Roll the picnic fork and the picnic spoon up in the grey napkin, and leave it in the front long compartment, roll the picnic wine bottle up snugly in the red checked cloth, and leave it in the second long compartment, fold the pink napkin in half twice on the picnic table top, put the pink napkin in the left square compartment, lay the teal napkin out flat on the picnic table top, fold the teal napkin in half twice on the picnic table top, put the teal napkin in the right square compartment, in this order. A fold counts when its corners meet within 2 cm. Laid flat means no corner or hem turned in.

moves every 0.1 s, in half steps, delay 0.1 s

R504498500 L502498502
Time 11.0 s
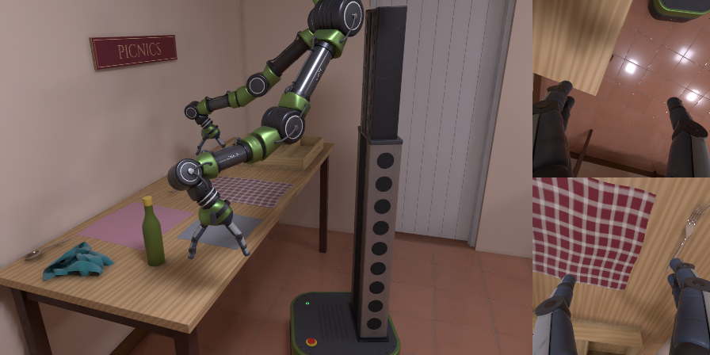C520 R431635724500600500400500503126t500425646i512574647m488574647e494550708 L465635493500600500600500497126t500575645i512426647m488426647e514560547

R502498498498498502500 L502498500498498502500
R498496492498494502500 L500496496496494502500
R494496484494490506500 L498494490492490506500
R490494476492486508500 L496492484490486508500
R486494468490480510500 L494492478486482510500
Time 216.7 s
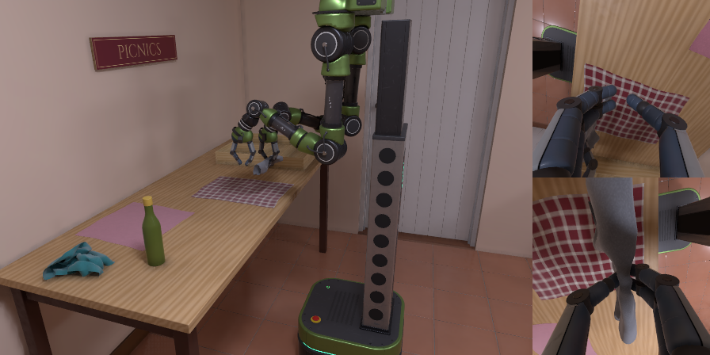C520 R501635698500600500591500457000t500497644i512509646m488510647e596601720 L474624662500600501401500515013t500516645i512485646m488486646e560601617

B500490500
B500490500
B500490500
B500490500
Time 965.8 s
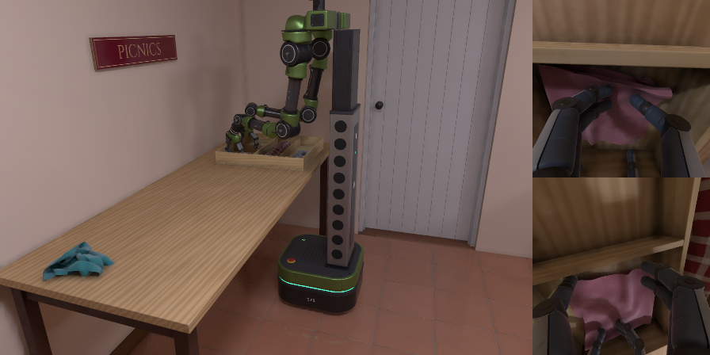C520 R472665858520597485588475459090t500428645i512534647m488535647e562612851 L449668828503600508409499541023t500520645i512481646m488481647e526612757

R502512500 L502504498
R502506498
hold
hold
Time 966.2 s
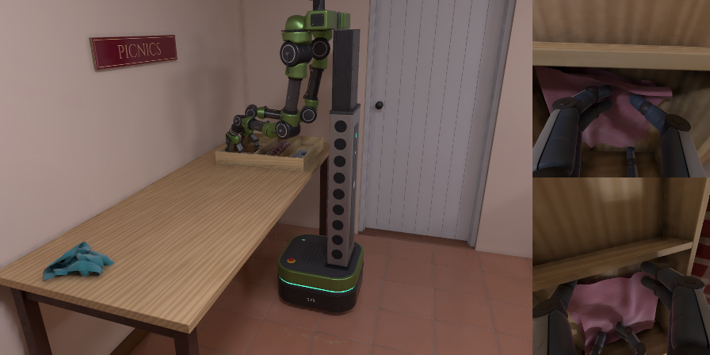C520 R472666858520597485588475459090t500428645i512534647m488535647e562612851 L449669828503600508409499541023t500520645i512481646m488481647e526612757

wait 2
L502500500
L502502500
L502504500
L502504500
L502504500
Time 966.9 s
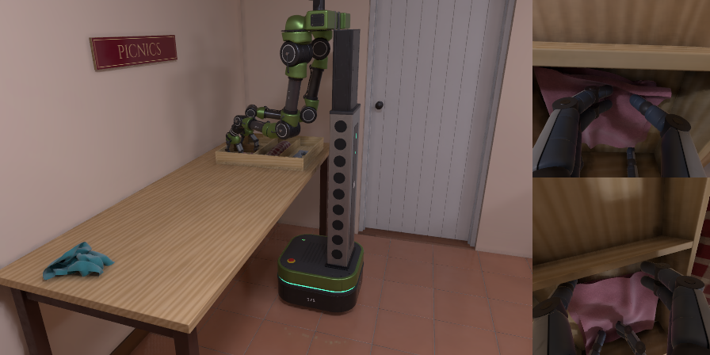C520 R472666858520597485588475459090t500428645i512534647m488535647e562612851 L449670828503600508409499541023t500520645i512481646m488481647e526612757

L502504500
L502504500
hold
Li500500501
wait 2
R500498498
R498500496500498500500 Li500499501
R496500492
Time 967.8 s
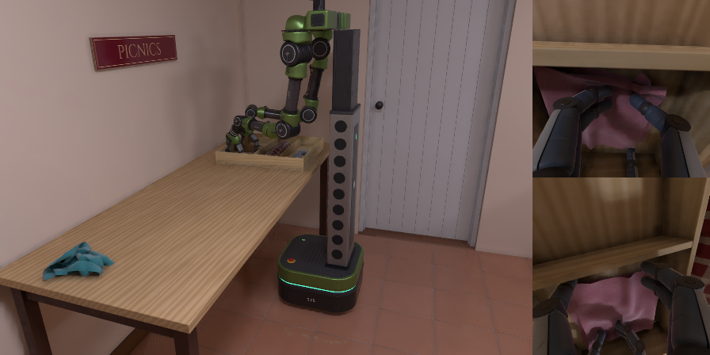C520 R471666857520597485588475459090t500428645i512534647m488535647e562612851 L449670828503600508409499541022t500520645i512481646m488481647e526612757

R496500488
R496500486500498500500 Lt500500501
R496500486498498500500
R496498486
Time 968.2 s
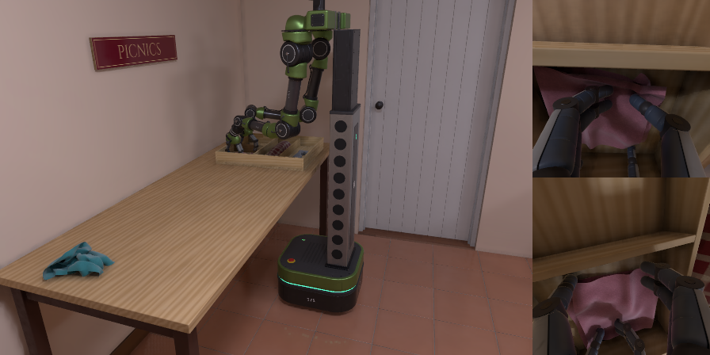C520 R471666855520597485588475460090t500428645i512534647m488535647e561612850 L449670828503600508409499541022t500520646i512481647m488481647e526612757

R494500486498498502500t500501500
R494500486 Lt500501500
R494500486498496500500
R494500484
